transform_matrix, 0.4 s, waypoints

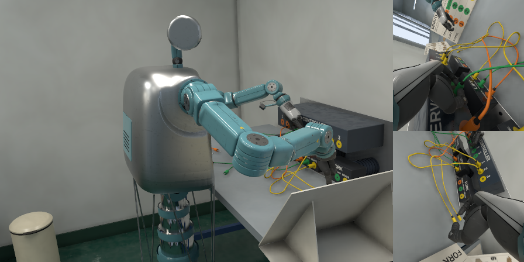R 448 -378 112, 18 -17 -97, 68 73 0, 13, tips 17 27 107, 17 66 108, 6 44 74. L 598 42 162, 37 -1 -93, 3 100 0, 3, tips 18 -33 106, 18 -58 108, 7 -45 63. Base. Camera -342 -1386 653, 30 92 -26, 94 -33 -7
right matrix: -0.708 0.684 0.177 0.448 0.662 0.730 -0.169 -0.378 -0.245 -0.003 -0.970 0.112; gripper: 0.013; thumb: 0.017 0.027 0.107; index: 0.017 0.066 0.108; middle: 0.006 0.044 0.074
left matrix: -0.929 0.029 0.368 0.598 0.026 1.000 -0.013 0.042 -0.368 -0.002 -0.930 0.162; gripper: 0.003; thumb: 0.018 -0.033 0.106; index: 0.018 -0.058 0.108; middle: 0.007 -0.045 0.063
base: 0.000 0.000 0.000

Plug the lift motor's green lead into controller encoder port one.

right matrix: -0.708 0.683 0.177 0.448 0.662 0.730 -0.168 -0.378 -0.244 -0.002 -0.970 0.113; index: 0.017 0.067 0.108; middle: 0.006 0.043 0.074
left matrix: -0.929 0.028 0.369 0.602 0.025 1.000 -0.014 0.042 -0.369 -0.004 -0.929 0.162; gripper: 0.001; thumb: 0.018 -0.042 0.102; index: 0.020 -0.048 0.103
